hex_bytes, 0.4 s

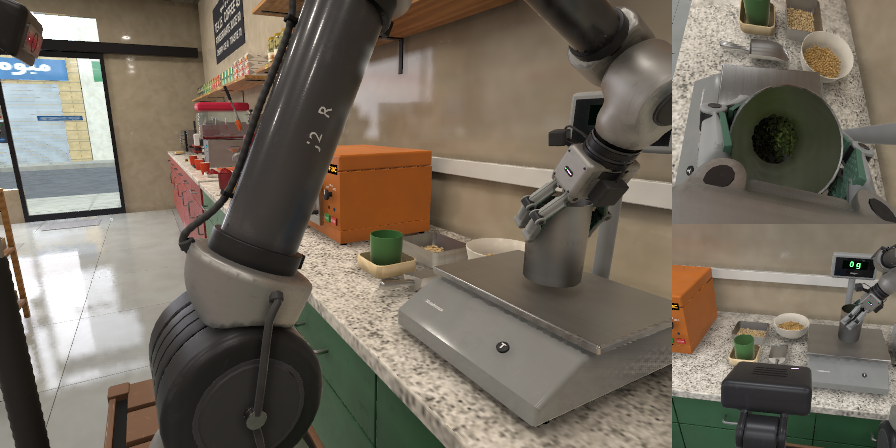R 353 168 634, -10 82 56, 98 0 18, 88. Camera 1255, 0 25 97, 100 1 0

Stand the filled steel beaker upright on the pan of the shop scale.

8107F38108008008004E6
